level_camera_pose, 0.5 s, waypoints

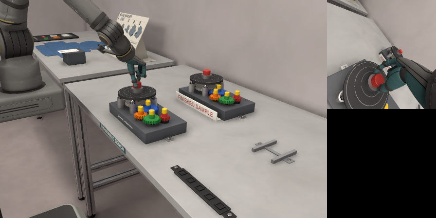R -93 329 1000, 0 100 0, 72 0 69, 10, tips -2 23 105, 28 53 105, 5 38 58. Base. Camera 457, 0 40 92, 100 0 0
R477582500500600500572500569010t500500500i500500500m500500500 B500500500

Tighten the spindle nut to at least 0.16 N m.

R477582500500600500572500569000t512509499i492492497m500500499
